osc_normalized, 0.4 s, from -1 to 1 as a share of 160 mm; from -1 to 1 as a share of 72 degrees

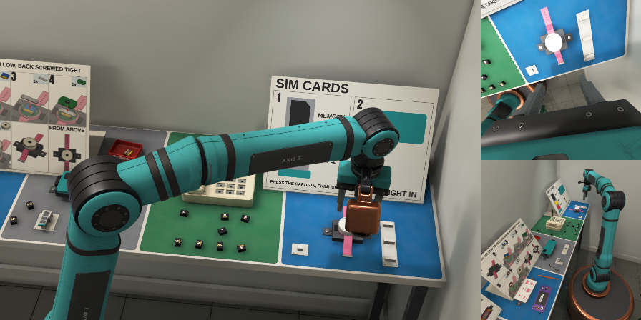R 590 -448 173, 0 0 -100, 34 -94 0, 66. Camera -457 -722 1312, 63 35 -69, 50 -86 2

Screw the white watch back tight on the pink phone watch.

done
